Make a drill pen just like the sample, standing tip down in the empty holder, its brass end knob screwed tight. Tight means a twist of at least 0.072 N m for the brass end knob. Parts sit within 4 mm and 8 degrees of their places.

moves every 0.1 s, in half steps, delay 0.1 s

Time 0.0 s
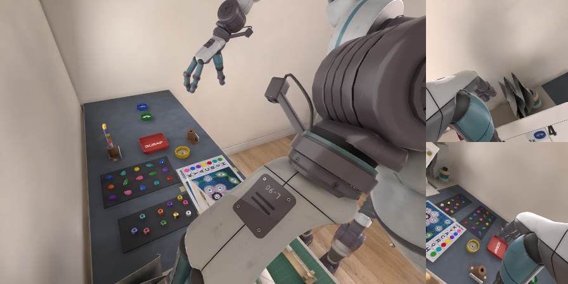C536 R498573446500600500417500445119t521487652i530630654m506630655e582432501 L507567276500600500584500555119t521513652i530370654m506370654e618581267

hold
L502492500
L506480502
L508464507
L511456509
L511456509
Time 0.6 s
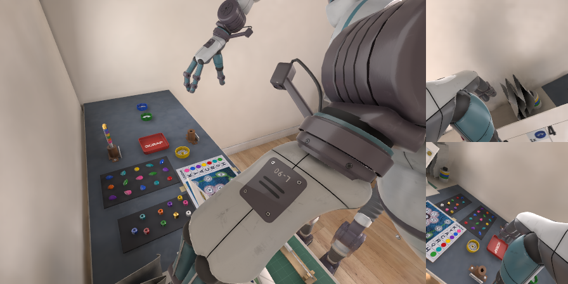C536 R498573446500600500417500445119t521487652i530630654m506630655e582432501 L508562277500600500584500555119t521513652i530370654m506370654e617579267

L508466507
L504480502
L502494500
hold
L500500500
hold
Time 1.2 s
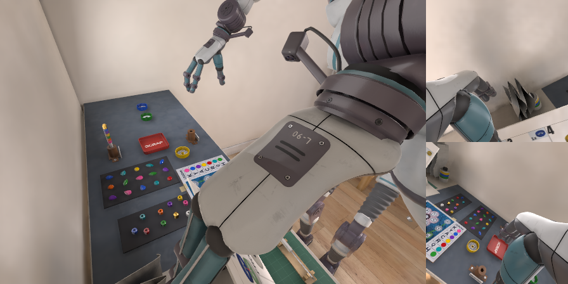C536 R498573446500600500417500445119t521487652i530630654m506630655e582432501 L510556278500600500584500555119t521513652i530370654m506370654e615576267

Li499500500m500502500
Li497500500m500524498
Li494500500m500554482
Li493500499m502566454
Lm503547449
Lm502520464
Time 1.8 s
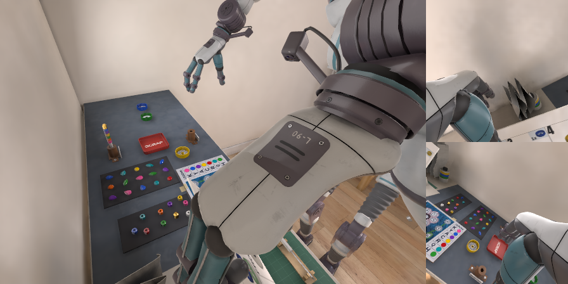C536 R498573446500600500417500445119t521487652i530630654m506630655e582432501 L510556278500600500584500555089t521514652i523373654m507436622e615576267

hold
Lm500502492
Li499501500m500500494
L510500505502500500500t500497501i499504501e513496489
L527500514504500502500t500493501i500507500e530494474
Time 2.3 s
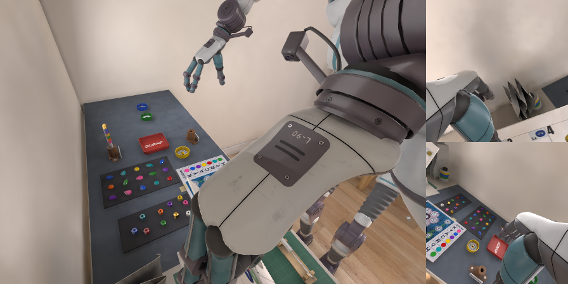C536 R498573446500600500417500445119t521487652i530630654m506630655e582432501 L510556278500600500584500555082t521514652i521377655m508446594e615576267

L551502523508502505500t500490501i500507499e555490458
L574504535512504507500t500489500i500508499e580484443
L589510542515504509500t500490500i500508499e603480435
L597522547519504509500t500490500i500509500e608502447
L593536544523504510500t500490500i500510500e602538473
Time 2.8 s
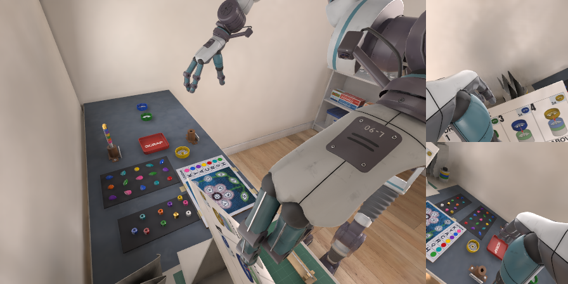C536 R498573446500600500417500445119t521487652i530630654m506630655e582432501 L527558287494599508585501553060t522498653i521390654m508445593e632572255

L587552540525504510500t500489500i500510500e603564491
L578568535525506512500t500489500i500511500
L568582529523506512500t500489500i501511500
L558592524523504512500t500489500i501511500
L551598518521504509500t500490500i501511500
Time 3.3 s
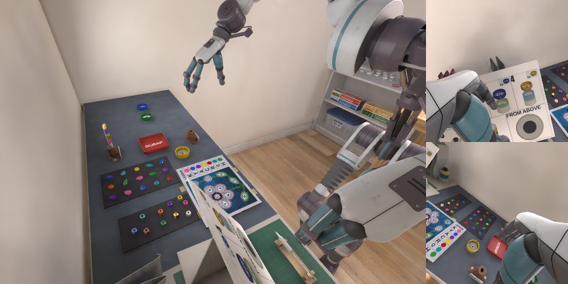C536 R498573446500600500417500445119t521487652i530630654m506630655e582433501 L547574297484595528587500549035t522482653i522407655m508446593e661587252

L543604515521504509500t500491500i501510500
L539608513521504511500t500491500i500504500
L538606509519504511500t500499500i499500500
L534596508517504511500t501494499i501508499m500500499
L526576508515502509500t500499500i500501500m501500500
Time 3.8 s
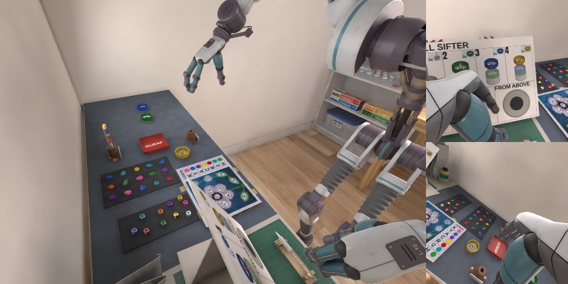C536 R498573446500600500417500445119t521487652i530630654m506630655e582433501 L558601301477586545589500546020t522471653i523416655m508446593e694602260

L518556505512502505500t500496500i500501500
L510532503506502502500t499500500i500499500m500500501
Lt500490498i501510498m500500498
L500502500t500499500i500500501m499500500
Lt500498500i500501500
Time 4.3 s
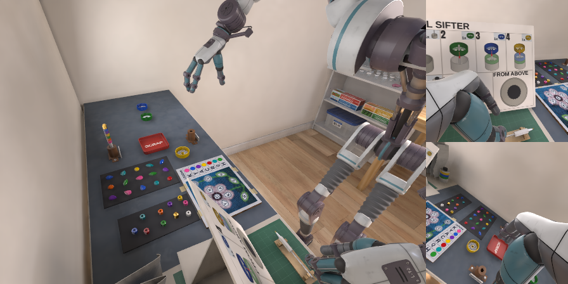C536 R498573446500600500417500445119t521487652i530630654m506630655e582432501 L561611303474582552590500545009t522464652i524424654m509446592e707605266

Lt500502501i499494501
L497506508
L493518518
L486532533500498500500i500499500
L481546545
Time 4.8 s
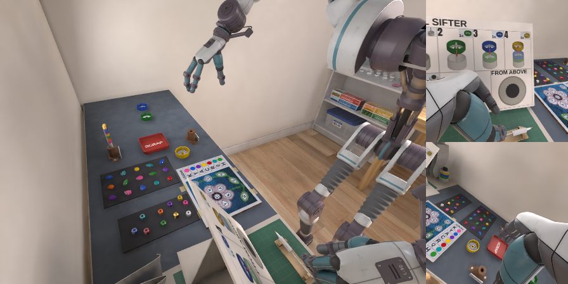C536 R498573446500600500417500445119t521487652i530630654m506630655e582432501 L560615306474582551589500545013t522465653i523419655m508446593e705609268

L479552549
L479552545
L486546531
L493540518
L496534506
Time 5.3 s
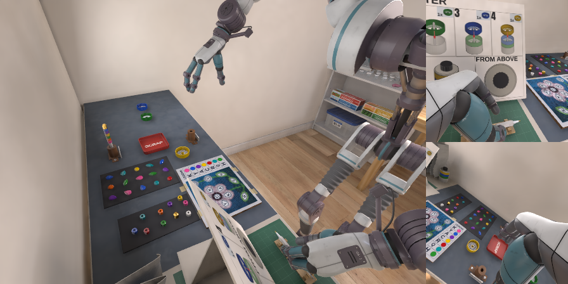C536 R498573446500600500417500445119t521487652i530630654m506630655e582432501 L556627316474582551589500545013t522465653i523419655m508446593e701617276

L498528504
L500518502500498500500
L500508500
L500502500
hold
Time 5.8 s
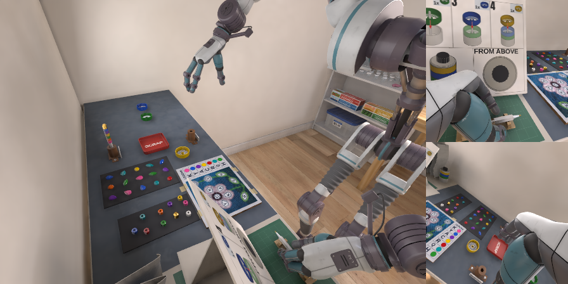C536 R498573446500600500417500445119t521487652i530630654m506630655e582432501 L555632317474582551589500546013t522465653i523419655m508446593e702619278

L500500500
Lt500496500i500503500
Lt500495500i500504500
Li500504500
Lt500496500i501504500
Lt500496500i501504500
Li500504500
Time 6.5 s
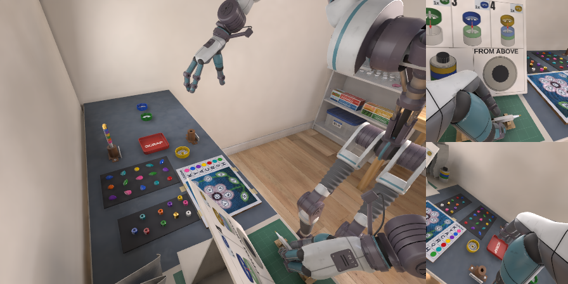C536 R498573446500600500417500445119t521487652i530630654m506630655e582432501 L555632317474582551589500546004t522459653i524424655m508446593e702619279

Lt500496500i500504500
Lt499496500i500504500
L500490500t500498499i501502499e499492492
L500476500t500495498i501505498m501500497
L500458500t501493497i501507497m501501496
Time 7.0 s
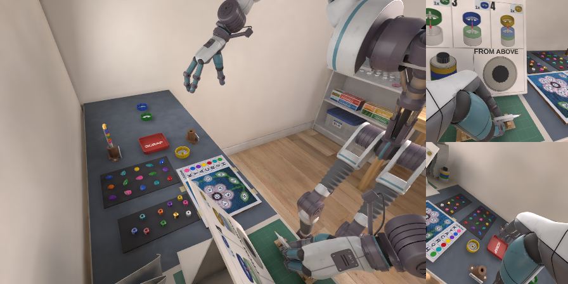C536 R498573446500600500417500445119t521487652i530630654m506630655e582432501 L555631317474582551589500546000t521457654i524427655m508446593e702619278

L500442500
L498436500t501493498i501507498m500500496
L498446500m500500496
L500466500m500500496
L500486500m500500496
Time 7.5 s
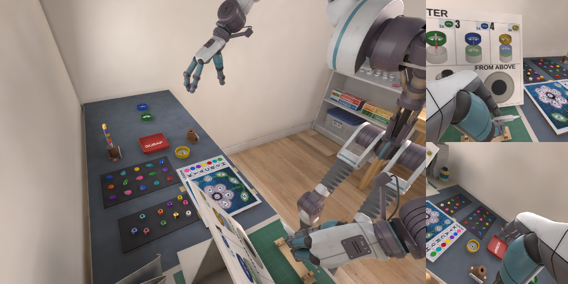C536 R498573446500600500417500445119t521487652i530630654m506630655e581432501 L555617317473582551589500546000t521456653i524428654m509446587e698616274

hold
Lt502493498m500500496
hold
Lm500499497 B499499500
B498496500
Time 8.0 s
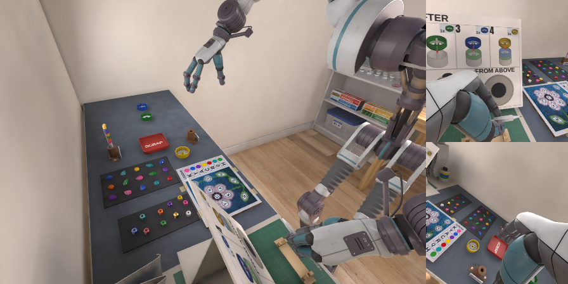C536 R498573446500600500417500445119t521487652i530630654m506630655e582432501 L555616317474582551589500546000t521456653i524428654m509446581e697615273

B496491500
B494487500
B492482500
B490478500
B489475500
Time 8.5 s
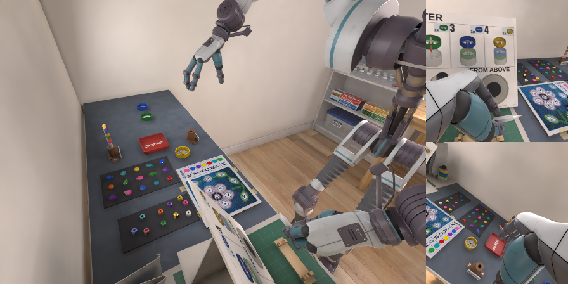C536 R497573451500600500417500445119t521487652i530630654m506630655e581432507 L554616322474582551589500546000t521456653i524428654m509445579e696615279

B487472500
B486469500
B484467500
B483465500
B483463500
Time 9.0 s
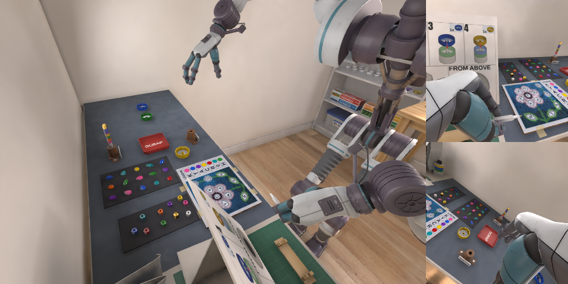C536 R495573468500600500417500445119t521487652i530630654m506630655e578432523 L552616339474582551589500546000t521456653i524428654m509445579e693615296

B483462500
B482461500
B482461500
B482462500
B483463500
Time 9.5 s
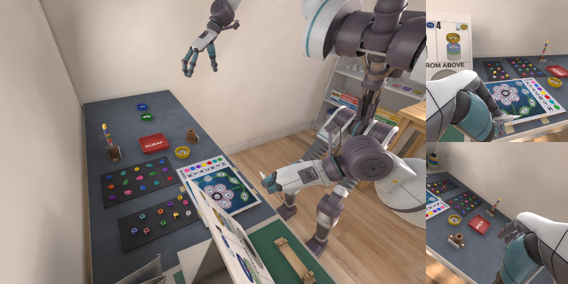C536 R491573490500600500417500445119t521487652i530630654m506630655e575432546 L548616361474582551589500546000t522456653i524428654m509445579e690615318

B484464500
B485466500
B485469500
B486472500
B488475500
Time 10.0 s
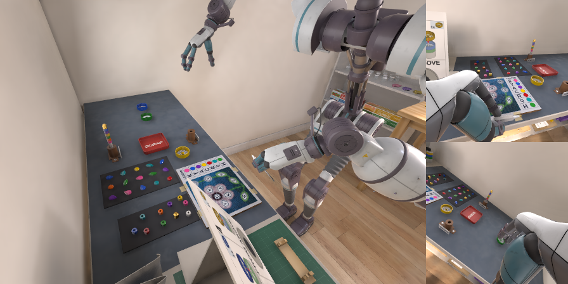C536 R488573511500600500417500445119t521487652i530630654m506630655e572432566 L545616382474582551589500546000t522456653i524428654m509445579e687615338

B490478500
B492482500
B494486500
B496491500
B498495500
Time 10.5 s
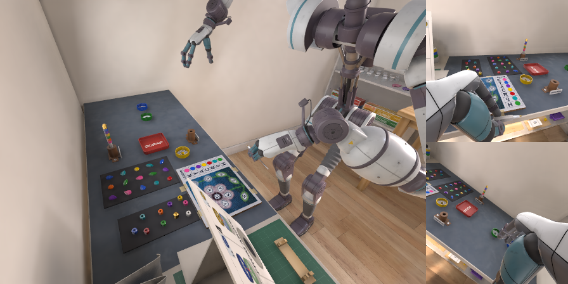C536 R486573524500600500417500445119t521487652i530630654m506630655e570432579 L543616394474582551589500546000t522456653i524428654m509445579e685615351

hold
hold
hold
hold
hold
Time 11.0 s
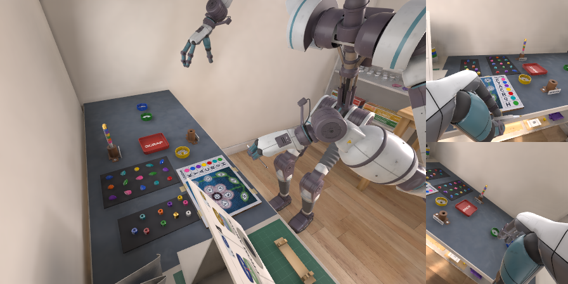C536 R486573524500600500417500445119t521487652i530630654m506630655e570432579 L543616395474582551589500546000t522456653i524428654m509445579e685615351

L491494509494502500500
L479490521488504499500
L466484532480506499500
L455482539472510498500
L451480545466512498500
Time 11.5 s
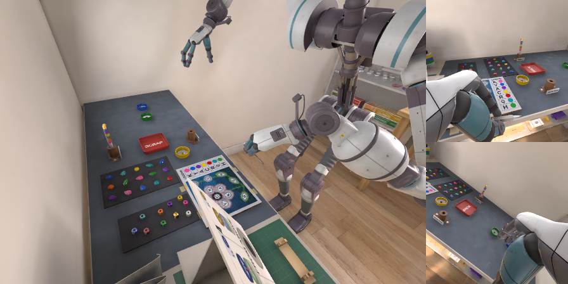C536 R486572524500600500417500445119t521487652i530630654m506630655e570432579 L539614398475586545590503544000t522456653i524428654m509445579e677617352

L451480545466512500500
L453482545466512500500
L455484543464510498500
L455486543464510498500
L455486543464512500500t503493498i501506498m500499499
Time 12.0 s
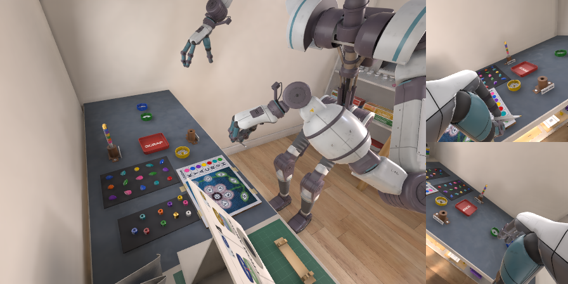C536 R486573524500600500417500445119t521487652i530630654m506630655e570432579 L527610409480596518594514531000t522456653i524428654m509445579e649616353

L457488541464512500500e411476508
L459488539466512498500
L461490539466512498500
L461492539466512500500
L459492539466512500500
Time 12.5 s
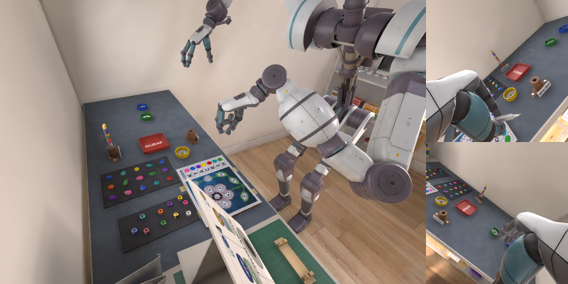C536 R486573524500600500417500445119t521487652i530630654m506630655e570432579 L515607418482598488597520515000t523456653i524428654m509444578e625610357

L459492539464512498500
L459494539464512498500e427462519
L459496539466512500500e431462519
L459496539466512500500
L459500541466512498500
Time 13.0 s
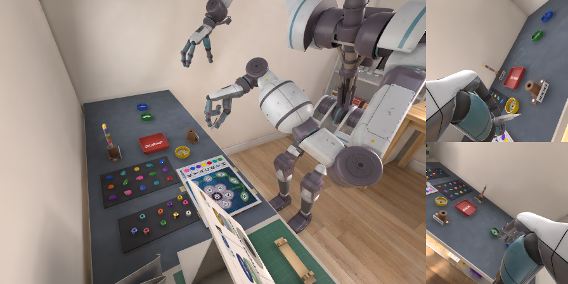C536 R486573524500600500417500445119t521487652i530630654m506630655e570432579 L504605428480589459598521498000t523456653i524428654m509444578e606601363

L457500543466512498500
L457504545466512498500
L455506545466514500500e442462534
L453508545466514500500t500493498e446462534
L455512541468512500500e451468539
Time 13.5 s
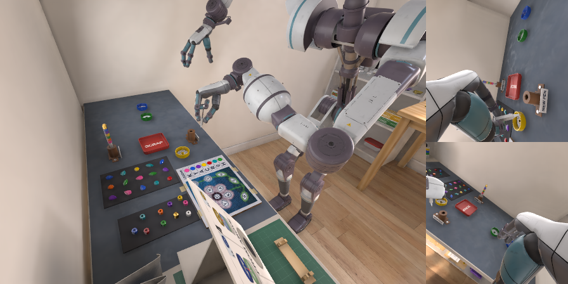C536 R486573524500600500417500445119t521487652i530630654m506630655e570432579 L492605438476572435597516481000t523456653i524428654m509444578e589593372

L459514539472510498500e457476539
L468512530480508499500e468482530
L479510521488506499500
L489504509
hold
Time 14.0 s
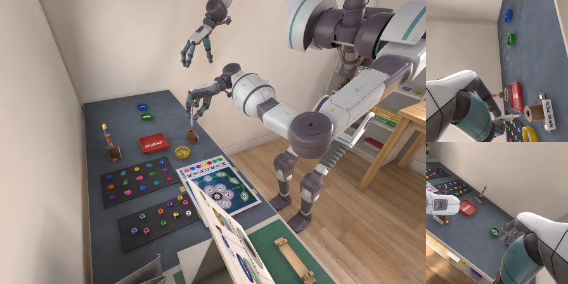C536 R486573524500600500417500445119t521487652i530630654m506630655e570432579 L483607446471556423595509471000t522456653i524428654m509444578e578587381

L500500500
hold
L500500500500502500500
L500500498498508500500
L500502498498514498500
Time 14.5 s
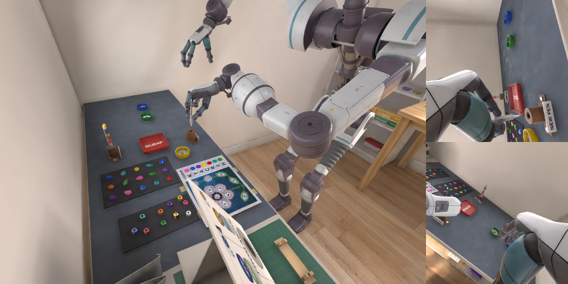C536 R486573524500600500417500445119t521487652i530630654m506630655e570432579 L482607447469556423595509469000t522456653i524428654m509444578e578587381

L502504496498516498500
L502504496498518498500
L502506496498518498500
L500506498498518496500
L500510498498518496500
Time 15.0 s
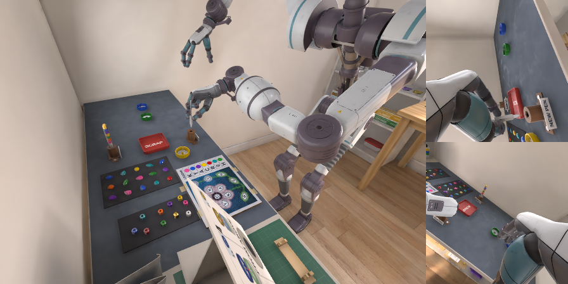C536 R486573524500600500417500445119t521487652i530630654m506630655e570432579 L482608446459555427589506454000t522456653i524428654m509444578e582585374

L500510496500516498500e514488473
L502510498500510498500
L500508498
L500512500
L498510500
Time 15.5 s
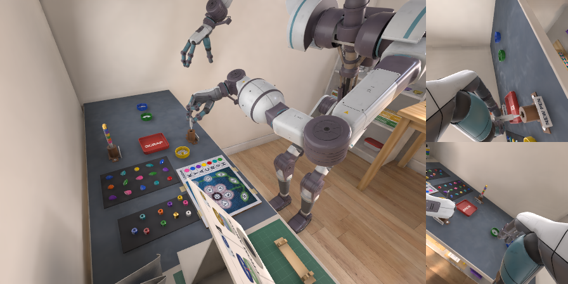C536 R486573524500600500417500445119t521487652i530630654m506630655e569432579 L482611446453555431584504446000t522456653i524428654m509444578e584583370

L500510500
L502510500
L502510500
L500512500
L500512500
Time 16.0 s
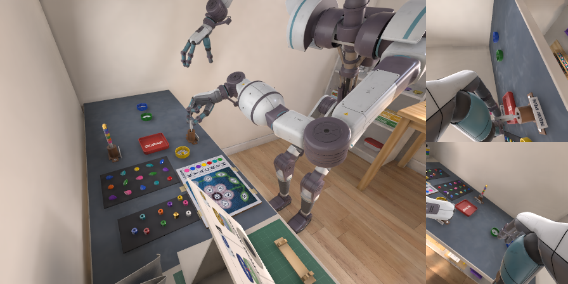C536 R486573524500600500417500445119t521487652i530630654m506630655e569432579 L482614446453555431584504446000t522456653i524428654m509444578e585585370

L500512500
L500510500
L500510500
L500508502
L500508502
